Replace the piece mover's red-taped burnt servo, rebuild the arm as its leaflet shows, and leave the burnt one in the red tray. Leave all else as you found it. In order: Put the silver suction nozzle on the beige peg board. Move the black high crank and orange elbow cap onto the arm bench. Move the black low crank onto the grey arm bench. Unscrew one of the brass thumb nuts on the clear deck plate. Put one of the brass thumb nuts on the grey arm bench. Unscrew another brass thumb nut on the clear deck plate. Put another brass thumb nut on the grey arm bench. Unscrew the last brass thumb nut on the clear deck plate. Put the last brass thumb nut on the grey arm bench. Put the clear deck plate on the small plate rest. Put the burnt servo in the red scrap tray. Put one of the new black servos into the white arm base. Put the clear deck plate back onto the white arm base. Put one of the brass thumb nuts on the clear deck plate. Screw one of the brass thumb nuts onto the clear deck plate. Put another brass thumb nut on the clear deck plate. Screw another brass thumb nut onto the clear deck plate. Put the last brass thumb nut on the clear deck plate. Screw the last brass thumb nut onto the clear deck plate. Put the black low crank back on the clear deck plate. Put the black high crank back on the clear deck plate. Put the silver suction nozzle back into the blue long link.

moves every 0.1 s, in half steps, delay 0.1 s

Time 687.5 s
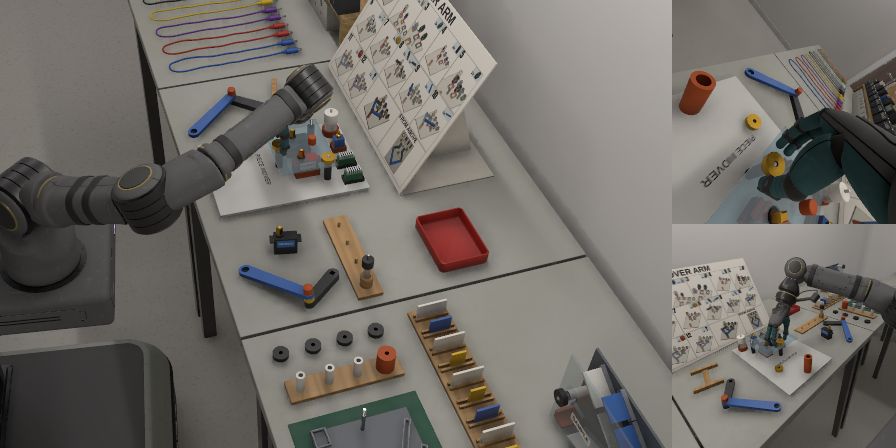C544 R476764573500600500459500591036t513515604i518563605m504564605e430736503

R502482498500554500500
R502490498500576500500e456468444
R500496500500590500500
R500498500502598500500
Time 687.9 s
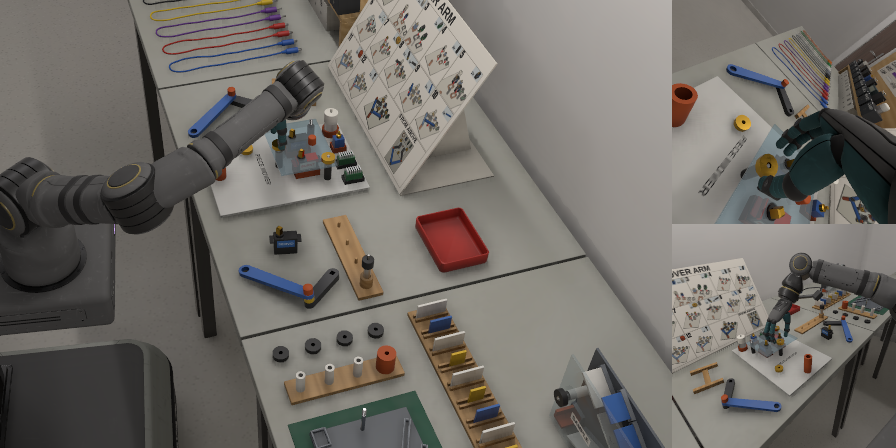C544 R477761572500600500480500598036t513515604i518563605m504564605e426733499

R500500500502600500500
R500500498502600500500
R502500498502600500500
R502500498502600500500
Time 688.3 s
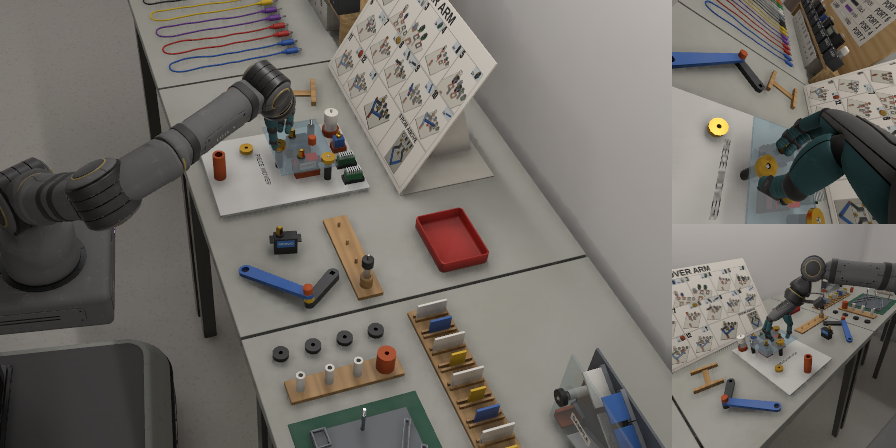C544 R477761573500600500532500595036t513515604i518563605m504564605e416723493

R502502500502600500500e412400558
R502502500502600500500
R500502500500600500500
R500500498500602500500
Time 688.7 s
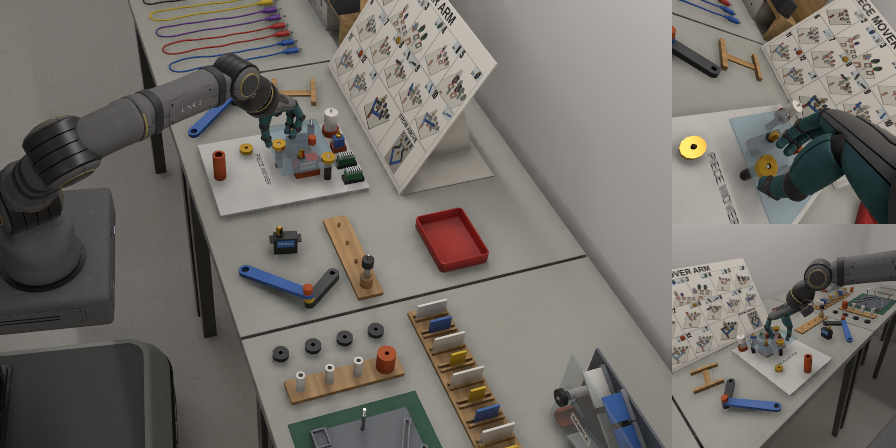C544 R477761573500600500579500561036t513515604i518563605m504564605e399704503

R500500498500602500500
R502498498500602498500e452462616
R502496498500602498500
R502494498500602496500
